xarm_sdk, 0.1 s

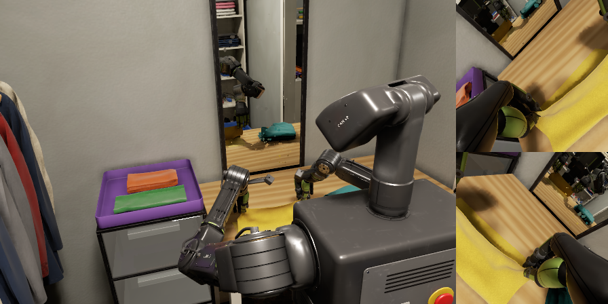R 621 -124 896, 3 1 -100, 98 21 4, 0, tips 16 43 125, 23 52 126, 4 51 126, -13 47 122, -28 49 110. L 621 105 893, 3 -1 -100, -98 21 -3, 0, tips 17 -50 121, 27 -52 125, 4 -47 124, -12 -47 122, -27 -49 109. Base. Camera -407 357 1580, 90 -19 -40, -23 -97 -6
right.set_servo_cartesian([621.4, -124.1, 895.7, 178.0, -0.1, 102.1])
right.set_gripper_position(0)
right.move_thumb(15.7, 43.0, 124.8)
right.move_index(23.1, 51.7, 126.0)
right.move_middle(4.1, 50.6, 125.9)
right.move_ring(-12.7, 46.8, 121.9)
right.move_little(-27.7, 49.2, 109.6)
left.set_servo_cartesian([621.3, 105.0, 893.0, -178.2, 0.0, -102.1])
left.set_gripper_position(0)
left.move_thumb(17.2, -49.8, 120.6)
left.move_index(26.9, -52.4, 125.1)
left.move_middle(4.2, -47.3, 123.9)
left.move_ring(-12.4, -47.0, 121.8)
left.move_little(-27.4, -49.0, 108.7)
base.move(0.0, 0.0, 0.0)

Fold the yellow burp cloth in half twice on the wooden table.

right.set_servo_cartesian([636.5, -125.1, 881.7, 181.4, 0.0, 102.1])
right.set_gripper_position(1)
right.move_thumb(17.0, 61.5, 117.5)
right.move_index(20.4, 39.7, 121.1)
right.move_middle(4.7, 45.2, 123.1)
right.move_ring(-12.7, 46.7, 121.9)
left.set_servo_cartesian([635.2, 104.3, 878.0, -181.3, 0.1, -102.1])
left.move_thumb(19.2, -72.0, 107.4)
left.move_index(19.7, -36.7, 117.7)
left.move_middle(5.0, -40.1, 119.6)
left.move_little(-27.6, -49.8, 108.7)
base.move(-0.1, 0.0, 0.0)
